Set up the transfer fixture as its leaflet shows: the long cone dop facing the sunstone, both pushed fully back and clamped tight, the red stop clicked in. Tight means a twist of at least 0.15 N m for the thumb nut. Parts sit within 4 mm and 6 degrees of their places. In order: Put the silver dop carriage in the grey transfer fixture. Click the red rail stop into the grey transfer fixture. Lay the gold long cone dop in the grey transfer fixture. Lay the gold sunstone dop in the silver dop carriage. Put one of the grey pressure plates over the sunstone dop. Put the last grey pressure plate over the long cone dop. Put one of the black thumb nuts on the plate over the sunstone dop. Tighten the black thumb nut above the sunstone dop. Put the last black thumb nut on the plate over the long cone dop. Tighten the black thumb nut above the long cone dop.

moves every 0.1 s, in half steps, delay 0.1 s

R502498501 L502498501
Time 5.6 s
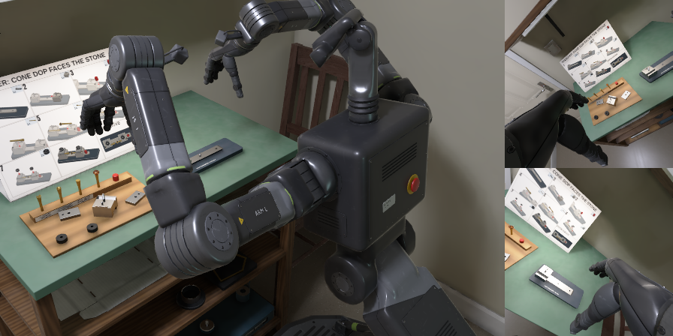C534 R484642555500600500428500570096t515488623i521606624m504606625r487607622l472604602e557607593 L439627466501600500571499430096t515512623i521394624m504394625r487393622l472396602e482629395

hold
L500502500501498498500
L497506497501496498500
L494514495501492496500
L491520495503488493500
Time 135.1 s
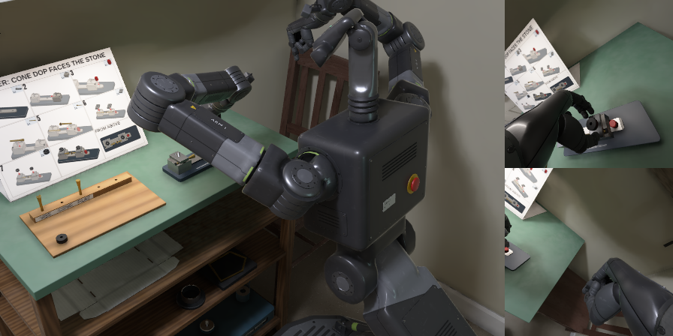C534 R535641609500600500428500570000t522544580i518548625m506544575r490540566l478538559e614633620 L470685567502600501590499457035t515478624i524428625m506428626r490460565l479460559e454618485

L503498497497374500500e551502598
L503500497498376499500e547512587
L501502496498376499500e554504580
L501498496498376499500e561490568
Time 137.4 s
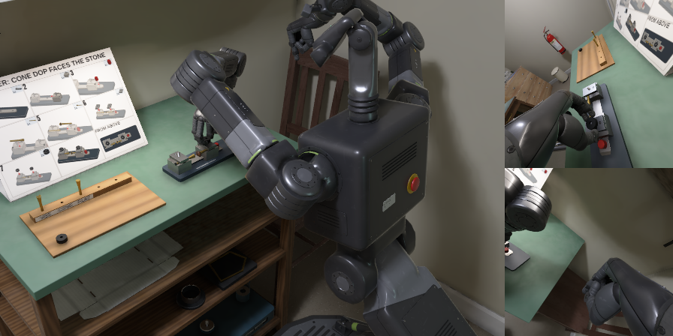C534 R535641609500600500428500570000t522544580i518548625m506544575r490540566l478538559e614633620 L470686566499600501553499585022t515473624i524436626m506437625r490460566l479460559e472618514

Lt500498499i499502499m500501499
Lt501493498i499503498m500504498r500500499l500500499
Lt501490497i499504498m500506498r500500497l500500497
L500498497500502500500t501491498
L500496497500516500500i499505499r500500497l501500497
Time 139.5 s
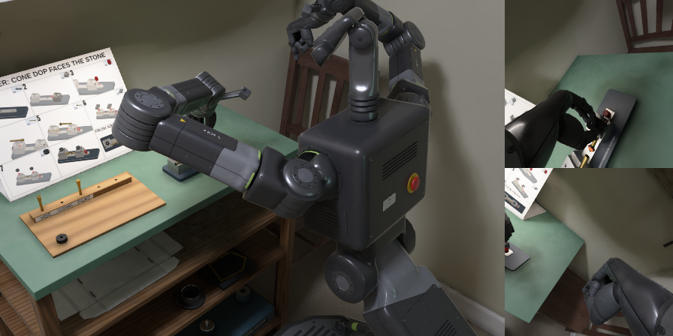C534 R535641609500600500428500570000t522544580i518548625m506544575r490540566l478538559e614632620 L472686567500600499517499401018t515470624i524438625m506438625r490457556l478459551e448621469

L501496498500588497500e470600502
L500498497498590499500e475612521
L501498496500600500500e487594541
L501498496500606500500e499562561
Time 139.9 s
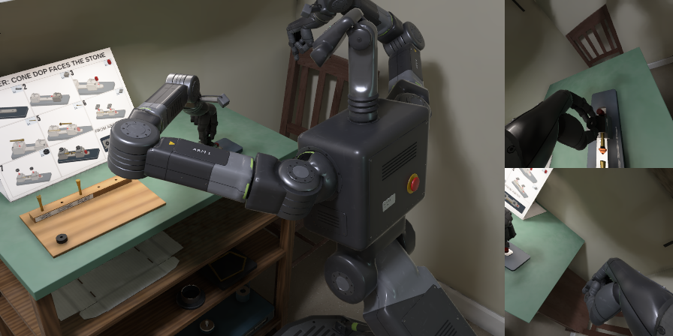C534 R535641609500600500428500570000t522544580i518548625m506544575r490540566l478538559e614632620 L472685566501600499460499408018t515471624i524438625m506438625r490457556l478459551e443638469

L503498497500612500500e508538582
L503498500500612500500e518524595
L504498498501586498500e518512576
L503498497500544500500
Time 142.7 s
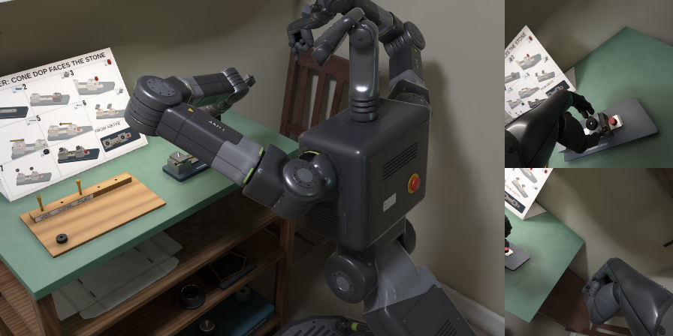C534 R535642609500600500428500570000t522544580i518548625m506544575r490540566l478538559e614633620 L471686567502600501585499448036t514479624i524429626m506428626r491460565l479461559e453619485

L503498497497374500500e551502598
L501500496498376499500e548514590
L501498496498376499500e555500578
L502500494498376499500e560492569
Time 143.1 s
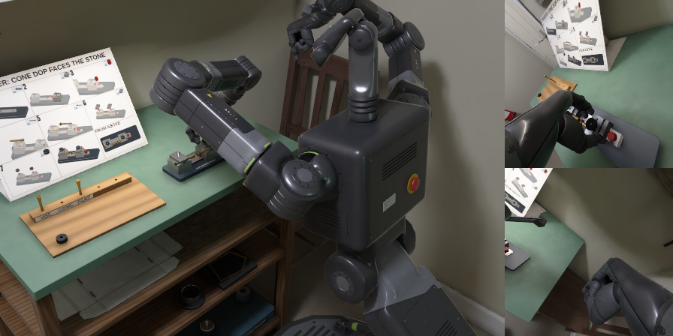C534 R535641609500600500428500570000t522544580i518548625m506544575r490540566l478538559e614632620 L470685567500600502596499527036t514479624i524429626m506428626r491460566l479461560e463618504

L503498497498386499500e550498556
L503494500500428500500e525508533
L501498498500470500500e507510516
hold
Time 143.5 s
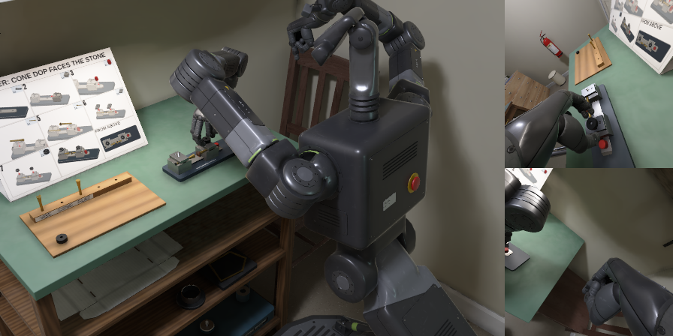C534 R535641609500600500428500570000t522544580i518548625m506544575r490540566l478538559e614632620 L470685566499600501554499584036t514479624i524429626m506428626r491460566l479461560e472617514

L500496497500500500500
Li500502500m500501500
Lt501495500i500506500m500506500
L500498497
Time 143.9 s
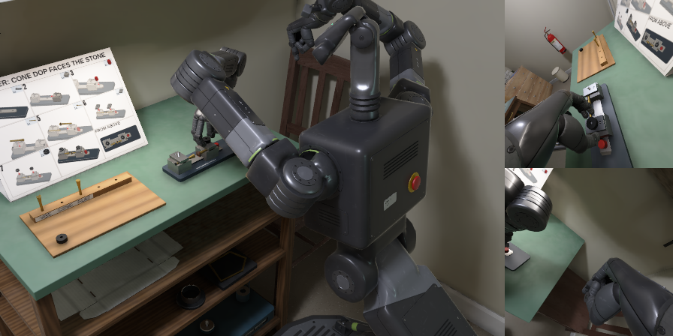C534 R535641609500600500428500570000t522544580i518548625m506544575r490540566l478538559e614632620 L470685566499600501552500585035t514479624i524429626m506428626r491460566l479461560e472618514

Lt500496500i499506500m500506500
Lt500496500i499506500m500506500
Li500506500m500506500
Lt500496500i500501499m500506499
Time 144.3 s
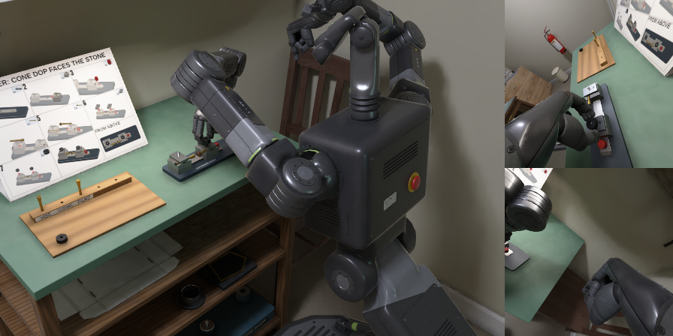C534 R535641609500600500428500570000t522544580i518548625m506544575r490540566l478538559e615632620 L470685566499600501552500585023t515473624i524436626m506436626r491460566l479461560e472618514

Lt500497499i500503499m500502499
Lt501491498i499505499m500503498r499500498l500499498
Lt501490497i499506498m500504497r500500497l501500497
Lr500500497l501499497
L500498497500510500500t501490497i499506498m500506498r500500497l501499497
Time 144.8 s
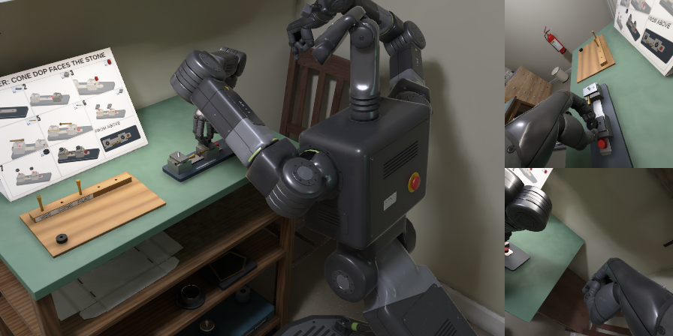C534 R535641609500600500428500570000t522544580i518548625m506544575r490540566l478538559e615632620 L470685566499600501552500585019t515472624i524439626m506438625r490460564l479461558e472618514

L500498497500524500500t501489498r500500497
L500498497500552500500r500500497l500500498
L500498497501582498500
L500498497501606498500t500488497i499507498r500500497l500500498e479470450
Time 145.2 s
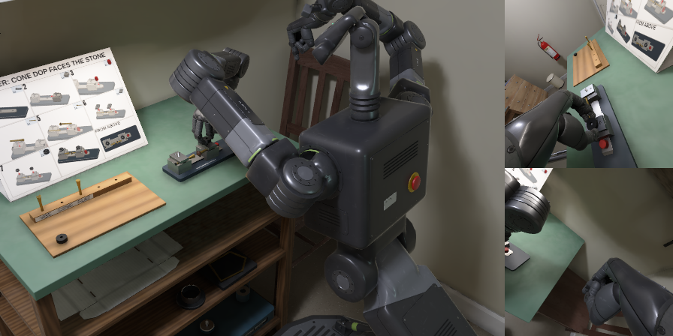C534 R535641609500600500428500570000t522544580i518548625m506544575r490540566l478538559e615632620 L470685566500600501565500576018t516472624i524439625m507439625r490460561l479460555e471616513

L500498497500612500500m499506498l500499498e474470440
L501498498500612500500t500486496i499508498m499507497r500499498l500499498e467478432
L503498497500612500500t501485496e456488423
L501500496502612501500r499499499l500499499e451502414
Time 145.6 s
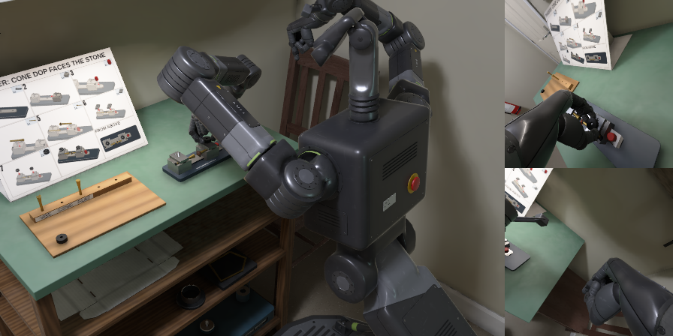C534 R535641609500600500428500570000t522544580i518548625m506544575r490540566l478538559e614632620 L470685567501600501599499514018t515472624i524439625m506439625r490460558l478459552e466611501

L501498496502614501500r499499499e448512406
L501500496500612500500t500486496i498509497e447526403
L501498496500612497500e450534403
L501500496501608498500r500498499e457542411
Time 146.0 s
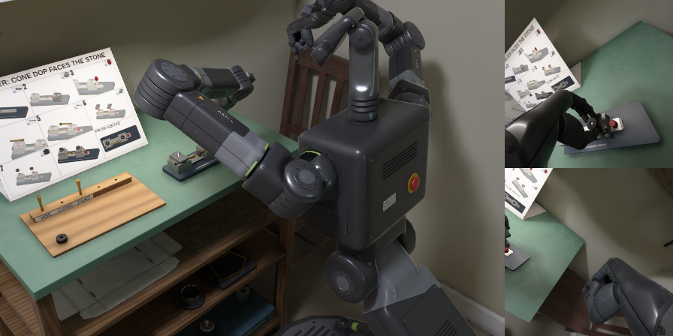C534 R535641609500600500428500570000t522544580i518548625m506544575r490540566l478538559e614633620 L471685567501600500576499435017t516471624i524439626m506439625r490458557l478458551e454615480

L499498494501602498500e464544424
L501498496500598500500e470546442
L500498497501592498500e476546460
L500500497501586498500e478556480
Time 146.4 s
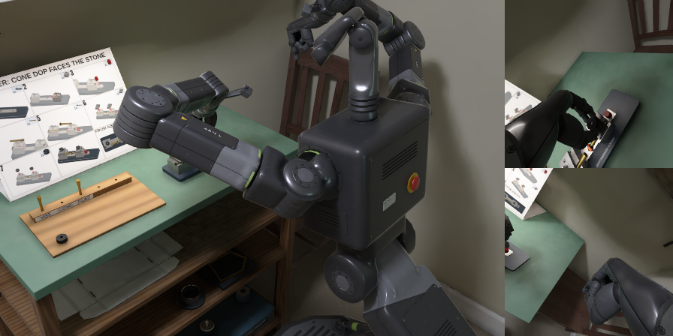C534 R535641609500600500428500570000t522544580i518548625m506544575r490540566l478538559e615632620 L472685567500600499525499403017t516471624i524438626m506439625r490457556l478458551e449620470

L498500499500584497500e472588493
L498500499498590499500e470614512
L498498496498596499500e480608530
L500500497500604500500e493578553
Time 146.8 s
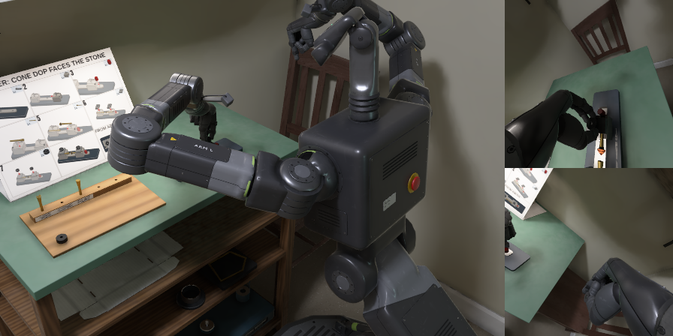C534 R535641609500600500428500570000t522544580i518548625m506544575r490540566l478538559e615632620 L472685566500600499468499405017t515471624i524439626m506439625r490457556l478458551e444635468

L500498497500610500500e505546571
L501500498501612498500e513530588
L501498498501602498500
L501498498500564500500
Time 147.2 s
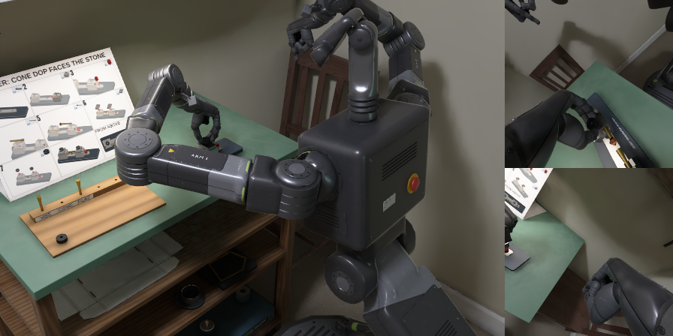C534 R535641609500600500428500570000t522544580i518548625m506544575r490540566l478538559e614633620 L472685565500600499414499449017t515471624i524439626m506439625r490457556l478458551e444647480

hold
hold
L501498498500500500500
hold
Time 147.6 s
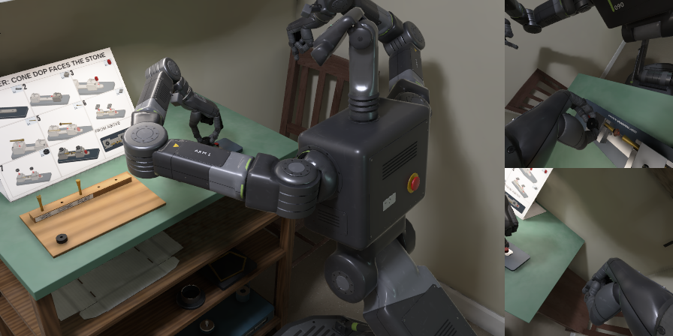C534 R535641609500600500428500570000t522544580i518548625m506544575r490540566l478538559e614632620 L472685565500600499403500475017t515471624i524439626m506439625r490457556l478458551e446648487

Lt500487496m500505498
L501498498500498500500t500494498i499504499m500502499
L501498498500492500500t500501500i500499500m500499500
L500498497502478501500
L500498497502462501500t500501500i500498500m500498500
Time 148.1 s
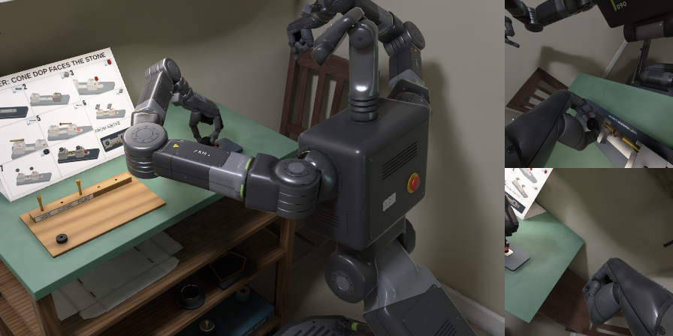C534 R535641609500600500428500570000t522544580i518548625m506544575r490540566l478538559e614632620 L472685565500600499404500472020t515473624i524438626m506438625r490457556l478458551e446648487

L500498497500434500500t500501500i500498500m500498500e487486443
L500496497500404500500t500503500i500496500m500496500e486474425
L500496497500392500500t500507500i500491500m500492500r500502503l501502502e490456420
L503496497503396500500t500505500r500501503l500501503e497448433
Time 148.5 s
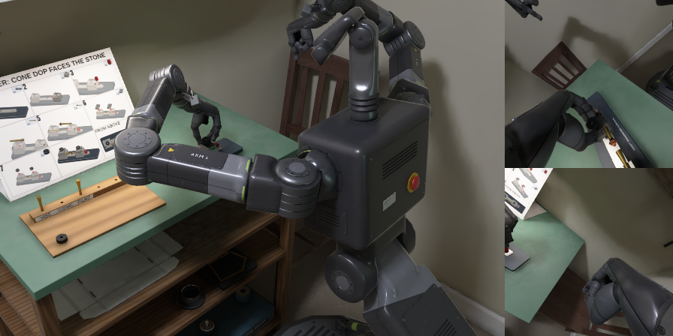C534 R535641609500600500428500570000t522544580i518548625m506544575r490540566l478538559e614632620 L472685566500600498428499430026t515475624i524434626m506434625r490457556l478458551e444646477

L501498498503402500500t500502500i499496500r500502506l500502506e505442455
L501496498502406501500r500501504
L501496498500408500500l500500503
L504498498500408500500r500500502l501500502e516446513
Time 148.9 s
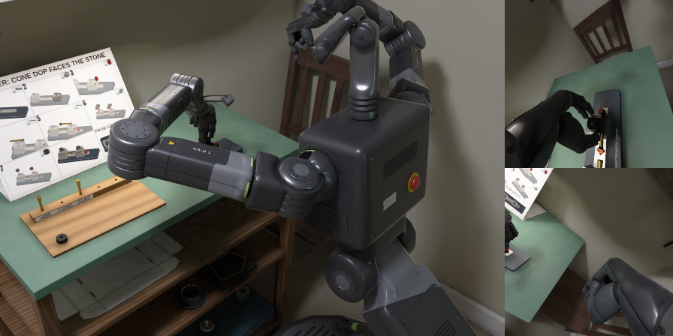C534 R535641609500600500428500570000t522544580i518548625m506544575r490540566l478538559e615632620 L471685566500600499485499401035t515479624i524428626m506429625r490459562l478461557e444635467

L503498500501406498500r500500502e520442529
L501498498500404500500r500500502e523446547
L501496498500396500500r500500502l500500501e528452567
L503498497500386500500e537460591
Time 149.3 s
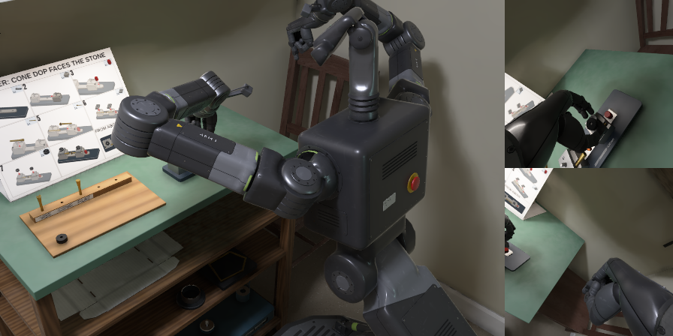C534 R535641609500600500428500570000t522544580i518548625m506544575r490540566l478538559e614632620 L471685567502600500553499415035t515479624i523428626m506429625r490459565l479461559e449623475

L501500498500378500500e545464603
L500496500499376502500e553470610
L500498500499376502500e554484608
L501498498497374500500e553498603
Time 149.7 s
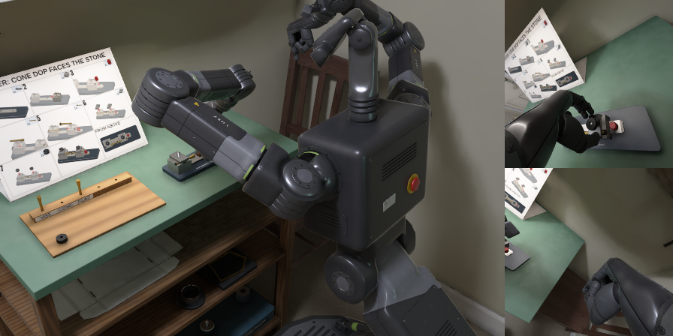C534 R535641609500600500428500570000t522544580i518548625m506544575r490540566l478538559e614633620 L470686567501600501595499470035t515479624i523428626m506429625r490459565l478461559e455618489

L503498497498374499500e549508592
L504502495498376499500e553506581
L501500496498376499500e559494571
L500498497498380499500e553498561
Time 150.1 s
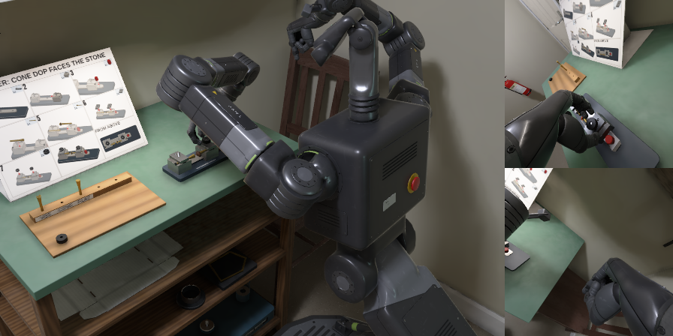C534 R535641609500600500428500570000t522544580i518548625m506544575r490540566l478538559e614632620 L470686566500600502586499550035t515479624i523428626m506429625r490459565l478461559e465618506

L501494498500414500500
L501498498500458500500
hold
hold
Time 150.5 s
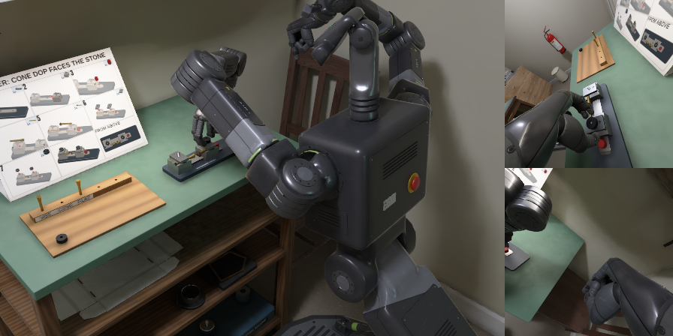C534 R535641609500600500428500570000t522544580i518548625m506544575r490540566l478538559e614632620 L470685566499600501552499585035t515479624i523428626m506429625r490459565l478461559e472618514

hold
Lt500496500i500506500m500504500
Lt500495500i500507500m500505500
Lt500495500i500507499m500505500
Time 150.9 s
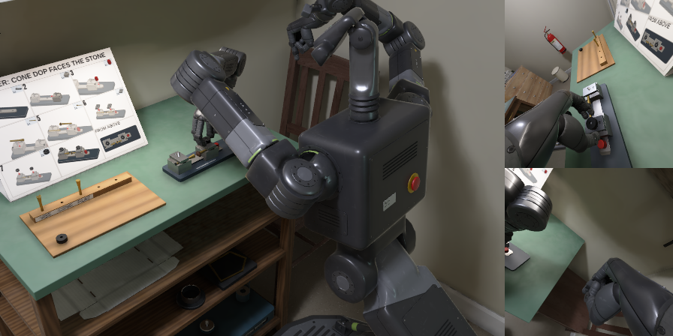C534 R535641609500600500428500570000t522544580i518548625m506544575r490540566l478538559e614632620 L470685566499600501552499585031t515476624i523432626m506431625r490459565l478461559e472618514

Lt500496500i500507499m500505500
Lt500496500i500506500m500505500
Lt500496500i500499500m500505500
Lt500499500i500501500m500501500
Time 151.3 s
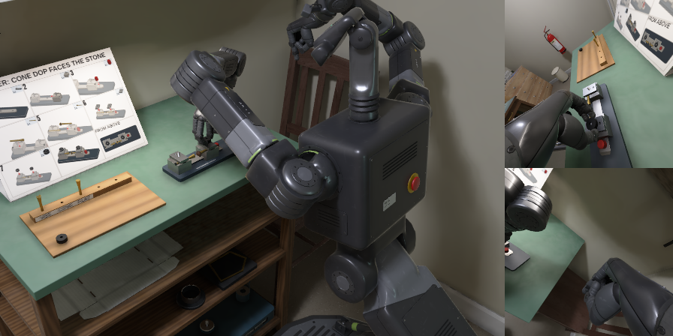C534 R535641609500600500428500570000t522544580i518548625m506544575r490540566l478538559e614632620 L470685566499600501552499585020t515472625i524437626m506437626r490459565l478461559e472618514

Lt500494498i499504498m500502498l501500499
Lt501492498i499506499m500503498r500500497l501500497
Lt501491498m500504498
L501496496500506500500t501491498m500505499r500500497l501500497
L501496496500520500500r500500497l501500498
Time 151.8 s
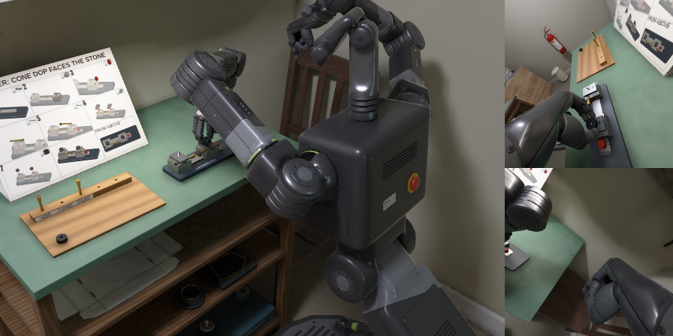C534 R535641609500600500428500570000t522544580i518548625m506544575r490540566l478538559e614632620 L470686566500600501552499585019t515471624i523438626m506437625r490459563l479461557e472618514

L501496496500544500500l500500498
L500498497500574500500i500505498m500504498r500500497l500500498
L501498498500598500500e481472456
L501498498500610500500t499490497i499505498r500499497l500499498e474470443
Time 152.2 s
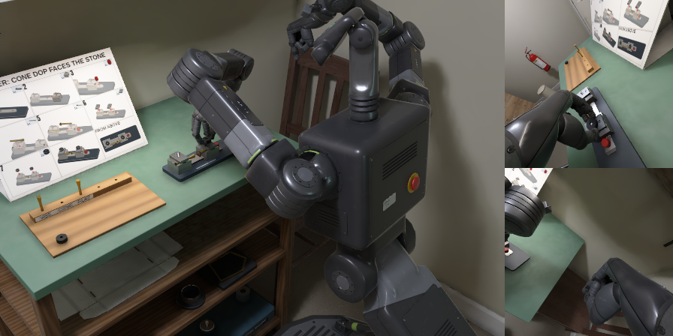C534 R535641609500600500428500570000t522544580i518548625m506544575r490540566l478538559e614632620 L470686566500600501579500562018t516471624i524438625m506438625r490460559l479461554e471616511

L501496498500614500500t499488496i499506498l500499498e467474432
L500496497501612498500t499487496m500505498e458486422
L500496497501612498500i499507498r499499499l500499499e451496414
L500496497501612498500l500499499e448508409
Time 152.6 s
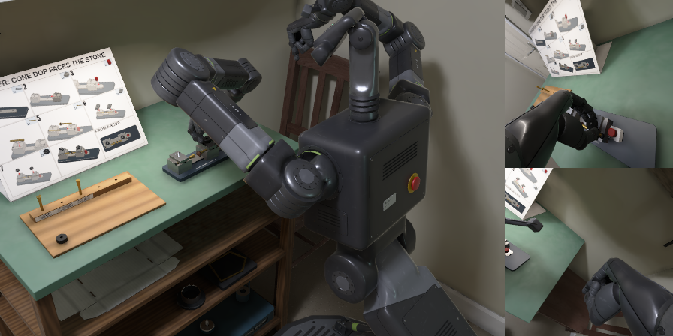C534 R535641609500600500428500570000t522544580i518548625m506544575r490540566l478538559e614632620 L470686567501600500600499492018t516470624i524438625m506438625r490459557l479459552e464611499

L500496497502614501500r500499499e447520403
L500498497502612501500r500499499e450532403
L500496497501610498500e455540409
L500496497501604498500e462542420
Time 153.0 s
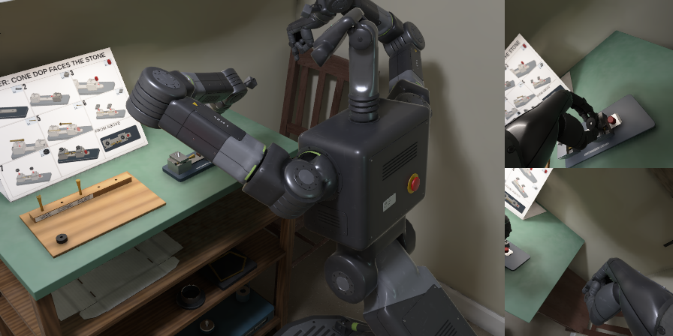C534 R535642609500600500428500570000t522544580i518548625m506544575r490540566l478538559e614633620 L471686567501600500566499425018t516470624i524438625m506438625r490457556l478459551e455614482

L498496496501600498500
L500498497501592498500
L498498499501588498500
L499496502501584498500e474574487
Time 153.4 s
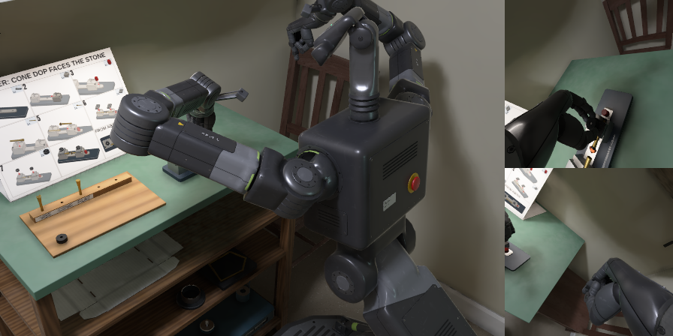C534 R535641609500600500428500570000t522544580i518548625m506544575r490540566l478538559e614632620 L472686567500600499507499400018t515470624i524438625m506437625r490457556l478459551e448622469

L498496499501588498500e472602506
L498498499500592500500e477610525
L498498496500602500500
L500498497500610500500
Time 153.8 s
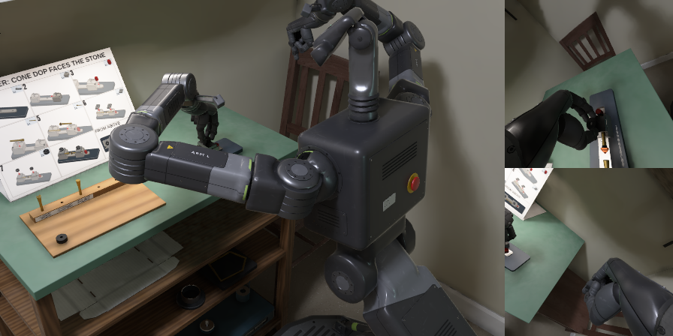C534 R535641609500600500428500570000t522544580i518548625m506544575r490540566l478538559e614632620 L472685566500600499451499413018t515470624i524438625m506437625r490457556l478459551e443639469

L500498497498612499500
L501498498498610499500e520520593
L501498498498578499500
L501496498500538500500
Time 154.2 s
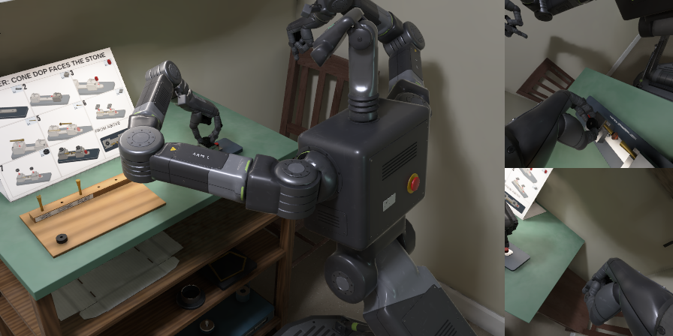C534 R535641609500600500428500570000t522544580i518548625m506544575r490540566l478538559e614632620 L472686565500600499406500467018t515470624i524438625m506437625r490457556l478459551e445648483

hold
hold
hold
L501498498500496500500t500493499i499504499m500503499
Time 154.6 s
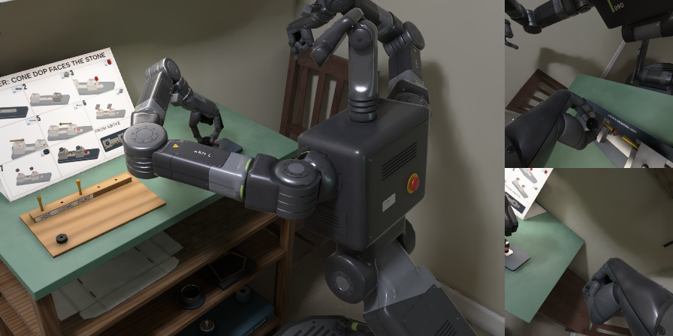C534 R535641609500600500428500570000t522544580i518548625m506544575r490540566l478538559e614633620 L471685565500600499403500475018t515470624i524438625m506437625r490457556l478459551e446648487

L501498498500490500500t500499500i500501500m500501500
L501498498500474500500t500501500i500499500m500499500
L501498498499456502500t500501500i500498500m500498500
L500498497499424502500t500501500i500498500m500498500e486484435
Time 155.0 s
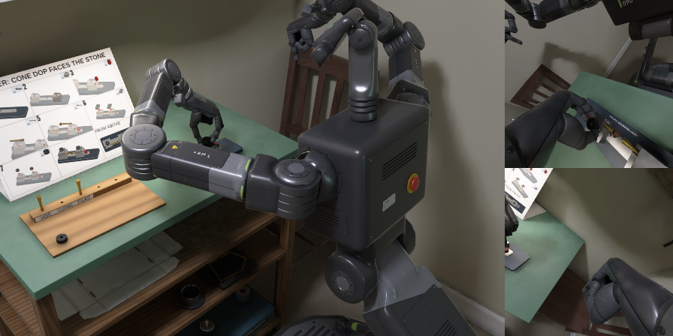C534 R535641609500600500428500570000t522544580i518548625m506544575r490540566l478538559e614633620 L472685565500600499406500465021t515473624i524437626m506436625r490457556l478459551e445648485

L500498497500398500500t500502500i500497500m500497500e486470419
L501496496503390500500t500507500i500492500m500493500r500502502l500501502e493452420
L503496497503398500500t500505500r500502506l501503503e501446442
L501494498503404500500i499495500r500500505l501502505e507442462
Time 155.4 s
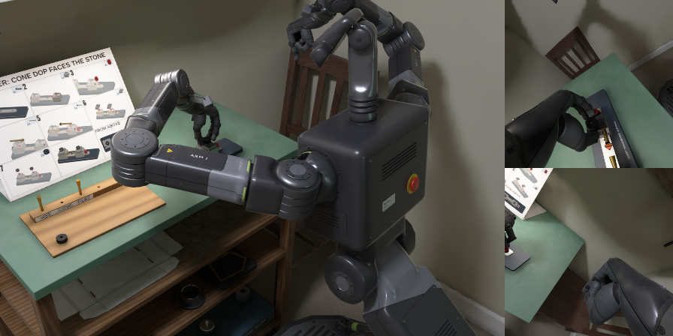C534 R535641609500600500428500570000t522544580i518548625m506544575r490540566l478538559e614632620 L472685566500600499453499412034t515478624i524429626m506430625r490459559l478460553e443640470

L501500498501408498500r500500503e509448482
L501498498501408498500r500500502l500501503e513448497
L503498497500408500500r500500502l500500502e517442517
L501496498500406500500r500500502e522442536
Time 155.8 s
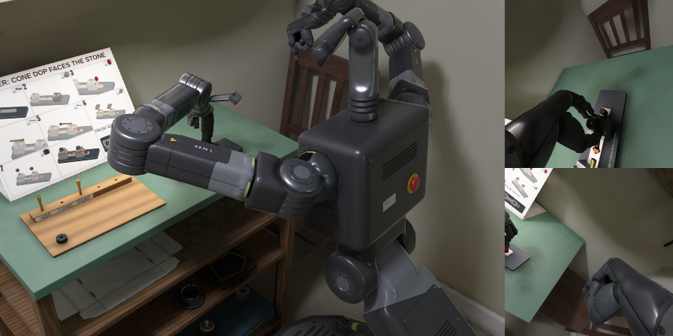C534 R535641609500600500428500570000t522544580i518548625m506544575r490540566l478538559e614633620 L472686566501600499504499400035t515478624i523428626m506428625r490459563l479462557e445632467

L501496498500402500500r500500502l501500502e526448554
L501498498500392500500r500500502e529456575
L500498500500382500500l500500501e538458596
L503498500499376502500r500501501e548462609
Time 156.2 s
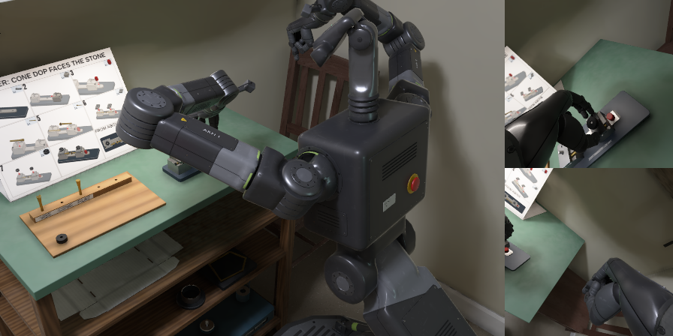C534 R535641609500600500428500570000t522544580i518548625m506544575r490540566l478538559e614633620 L471685567502600500566499425036t515478624i523428626m506428625r490459565l479462559e449622476

L501500498499376502500e551478611
L501498498499376502500e552492607
L501496498500376500500e550504597
L504500495498374499500e552506588
